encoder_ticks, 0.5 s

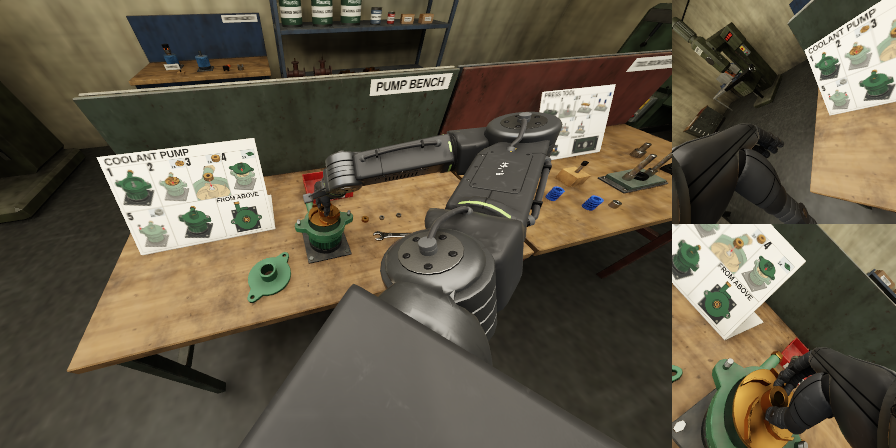R joints 63 101 -78 134 46 -65 80, 385 -427 160, 0 0 -100, 84 -54 0, 21, tips 13 21 105, 20 54 106, 5 54 105, -9 36 47, -18 35 43. L joints 104 37 -90 105 68 -81 69, 559 102 305, 0 0 -100, -100 0 0, 81, tips 13 10 103, 18 -89 104, 3 -90 105, -11 -90 102, -24 -88 86. Torso joints 749. Base. Head -56 48. Camera 98 -67 598, 38 -56 -74, -83 -56 0
2768,3202,1162,3571,2573,1308,2955,21,13,21,105,20,54,106,5,54,105,-9,36,47,-18,35,43,3226,2473,1024,3239,2824,1124,2833,81,13,10,103,18,-89,104,3,-90,105,-11,-90,102,-24,-88,86,749,0,0,2048,1415,2589

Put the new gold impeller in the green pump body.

2748,3199,1135,3556,2536,1364,2957,6,15,44,97,18,41,102,5,46,102,-9,35,47,-18,35,43,3226,2474,1024,3239,2824,1125,2833,81,13,10,103,18,-89,104,3,-90,105,-11,-90,102,-24,-88,86,749,0,0,2048,1417,2589
